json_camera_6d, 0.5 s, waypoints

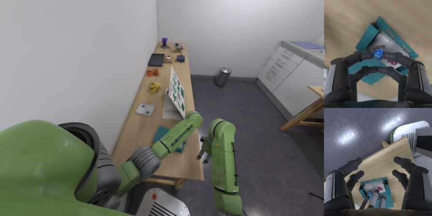R 245 260 626, 0 68 73, -57 60 -56, 72, tips 18 -44 146, 18 44 146, -18 44 147, -18 -44 147. L 105 204 757, -24 57 78, 27 81 -51, 18, tips 18 17 131, 18 -17 131, -18 -6 130, -18 6 130. Base. Head 24 47. Camera 733, 0 -68 -73
{"right": {"position": [0.245, 0.260, 0.626], "rotation": [0.821, 0.417, -0.389, -0.571, 0.605, -0.556], "gripper": 0.072, "thumb": [0.018, -0.044, 0.146], "index": [0.018, 0.044, 0.146], "middle": [-0.018, 0.044, 0.147], "ring": [-0.018, -0.044, 0.147]}, "left": {"position": [0.105, 0.204, 0.757], "rotation": [0.932, -0.093, 0.350, 0.274, 0.813, -0.514], "gripper": 0.018, "thumb": [0.018, 0.017, 0.131], "index": [0.018, -0.017, 0.131], "middle": [-0.018, -0.006, 0.130], "ring": [-0.018, 0.006, 0.130]}, "base": [0.000, 0.000, 0.000], "head": [0.424, 0.824]}

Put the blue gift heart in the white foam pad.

{"right": {"position": [0.245, 0.260, 0.626], "rotation": [0.821, 0.417, -0.389, -0.571, 0.605, -0.556], "gripper": 0.072, "thumb": [0.018, -0.044, 0.146], "index": [0.018, 0.045, 0.146], "middle": [-0.018, 0.045, 0.147], "ring": [-0.018, -0.045, 0.147]}, "left": {"position": [0.105, 0.210, 0.764], "rotation": [0.933, -0.094, 0.348, 0.274, 0.814, -0.513], "gripper": 0.003, "thumb": [0.018, 0.015, 0.130], "index": [0.018, -0.013, 0.129], "middle": [-0.018, -0.005, 0.129], "ring": [-0.018, 0.005, 0.129]}, "base": [0.000, 0.000, 0.000], "head": [0.424, 0.824]}
